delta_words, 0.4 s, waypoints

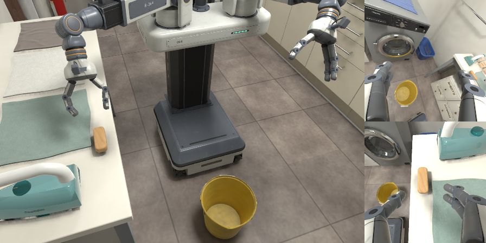R -288 557 588, 18 80 -58, -95 -1 -31, 77, tips 0 -49 146, 12 45 147, -12 45 147. L 389 447 654, -34 55 -76, -90 -43 9, 126, tips 0 75 145, 12 -74 147, -12 -74 147. Camera 1483, 0 72 69, 100 0 0

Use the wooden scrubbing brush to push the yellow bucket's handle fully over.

R right 7 down 13 near 8 tipnear 2 tipright 1 close 1t500502500i500502500m500502500 L right 0 tipaway 0
